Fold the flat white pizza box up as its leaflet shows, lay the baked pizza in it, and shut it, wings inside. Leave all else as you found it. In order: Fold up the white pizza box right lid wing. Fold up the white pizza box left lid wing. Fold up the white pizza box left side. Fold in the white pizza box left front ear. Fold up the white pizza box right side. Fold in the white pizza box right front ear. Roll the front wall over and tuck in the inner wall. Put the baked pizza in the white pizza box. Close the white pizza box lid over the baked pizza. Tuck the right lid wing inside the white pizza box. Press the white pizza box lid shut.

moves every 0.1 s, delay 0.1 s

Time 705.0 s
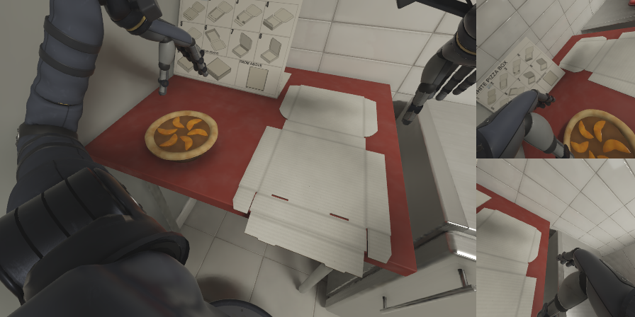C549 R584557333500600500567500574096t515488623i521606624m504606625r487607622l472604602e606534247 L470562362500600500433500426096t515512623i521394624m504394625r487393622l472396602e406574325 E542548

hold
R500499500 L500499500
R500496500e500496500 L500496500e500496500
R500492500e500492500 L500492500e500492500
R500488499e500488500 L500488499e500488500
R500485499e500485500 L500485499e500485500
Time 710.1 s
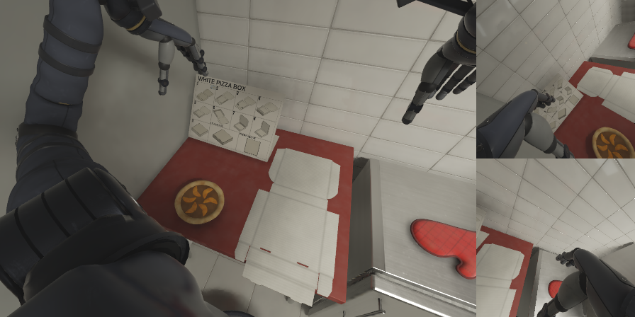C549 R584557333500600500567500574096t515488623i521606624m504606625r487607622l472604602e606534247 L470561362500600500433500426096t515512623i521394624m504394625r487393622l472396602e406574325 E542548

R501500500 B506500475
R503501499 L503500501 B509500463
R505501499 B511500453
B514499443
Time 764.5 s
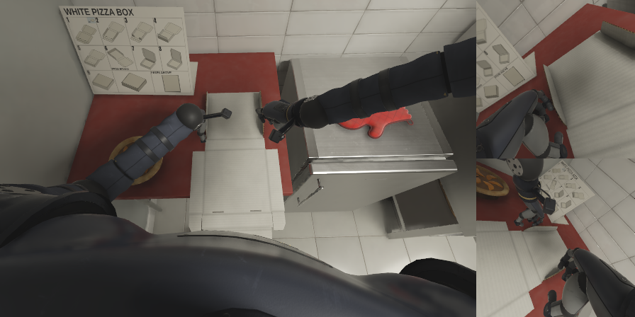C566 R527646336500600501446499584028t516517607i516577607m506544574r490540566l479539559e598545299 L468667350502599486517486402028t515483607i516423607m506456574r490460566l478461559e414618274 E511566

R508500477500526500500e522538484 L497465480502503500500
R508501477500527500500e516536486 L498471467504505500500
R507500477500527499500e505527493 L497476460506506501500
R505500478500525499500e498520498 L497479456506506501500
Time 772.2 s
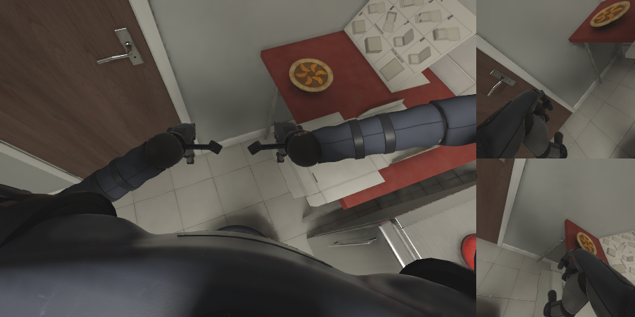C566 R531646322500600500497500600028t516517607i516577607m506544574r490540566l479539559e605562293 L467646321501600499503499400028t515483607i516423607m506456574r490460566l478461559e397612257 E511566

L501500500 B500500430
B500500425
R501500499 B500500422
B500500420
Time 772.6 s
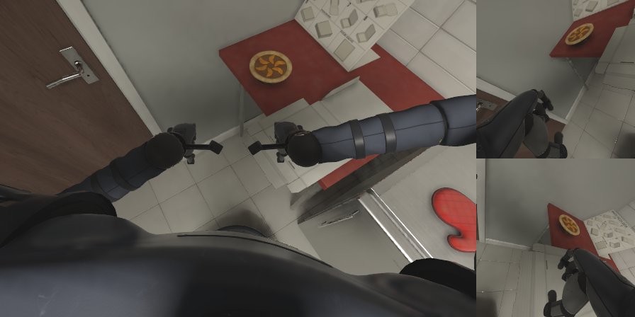C566 R532646322500600500497500600028t516517607i516577607m506544574r490540566l479539559e605562292 L467646321500600499503499400028t515483607i516423607m506456574r490460566l478461559e398612257 E511566

B500500420
L500500500 B500500422
B500500425
B500500429
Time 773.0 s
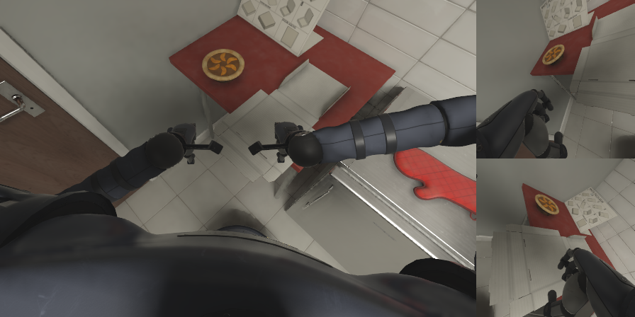C566 R532646322500600500497500600028t516517607i516577607m506544574r490540566l479539559e605562292 L467646321500600499503499400028t515483607i516423607m506456574r490460566l478461559e398612257 E511566

B500500435
B500500444
B500500453
R499500500 B500500463
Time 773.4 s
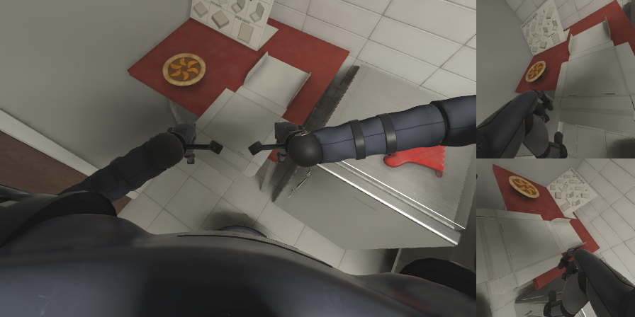C566 R531646322500600500497500600028t516517607i516577607m506544574r490540566l479539559e605562293 L467646321500600499503499400028t515483607i516423607m506456574r490460566l478461559e397612257 E511566

R498500500 B500500474
L498500500 B500500486
R498499501
hold
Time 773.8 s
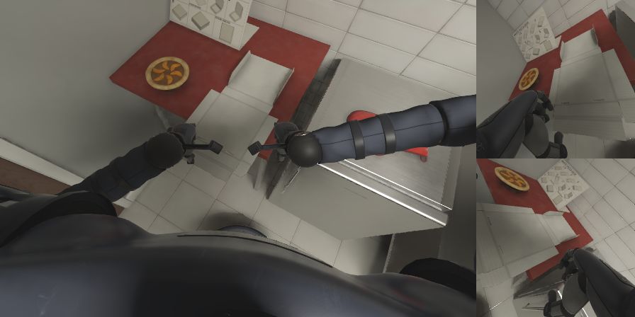C566 R531646322500600500497500600028t516517607i516577607m506544574r490540566l479539559e604562293 L466646321500600499503499400028t515483607i516423607m506456574r490460566l478461559e397612257 E511566

hold
hold
hold
hold
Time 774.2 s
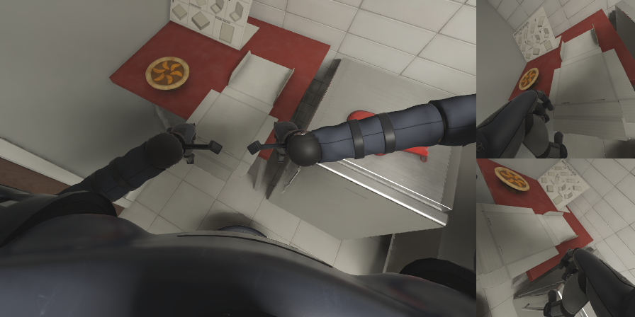C566 R531646322500600500497500600028t516517607i516577607m506544574r490540566l479539559e605562293 L467646321500600499503499400028t515483607i516423607m506456574r490460566l478461559e397612257 E511566

R500499500 L500499500
Re501501500 Le500505502
Re502503500 Le500511504
Re503505500 Le501515506
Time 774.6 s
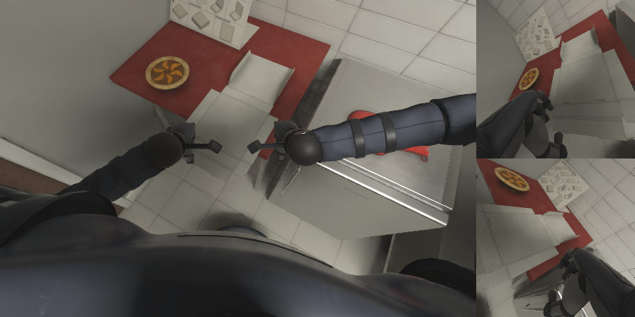C566 R531644323500600500497500600028t516517607i516577607m506544574r490540566l479539559e605561293 L467644321501600499503499400028t515483607i516423607m506456574r490460566l478461559e397612258 E511566

Re503505500 Le501516507
Re503506500 Le502518508
Re503507500 Le503520509
Re503507500 Le503521510
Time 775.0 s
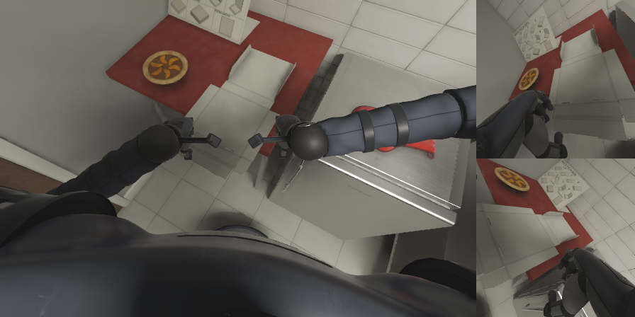C566 R531636323500600500497500600028t516517607i516577607m506544574r490540566l479539559e606556293 L466636321500600499503499400028t515483607i516423607m506456574r490460566l478461559e398612261 E511566

Re503506499 Le504519510
Re502505499 Le504517509
R500500500e502505499 L500500500e503514508
Re501504500 Le502511506
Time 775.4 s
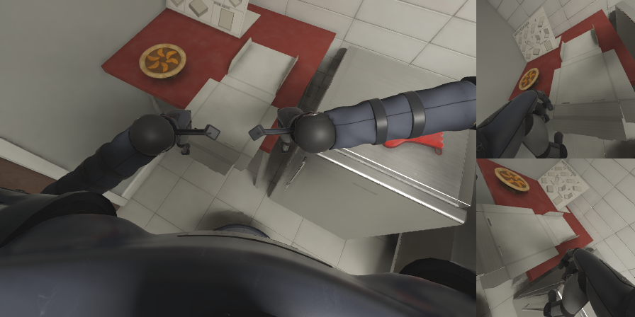C566 R531629322500600500497500600028t516517607i516577607m506544574r490540566l479539559e607551293 L467629321501600499503499400028t515483607i516423607m506456574r490460566l478461559e399612264 E511566

R500501500
hold
hold
hold
hold
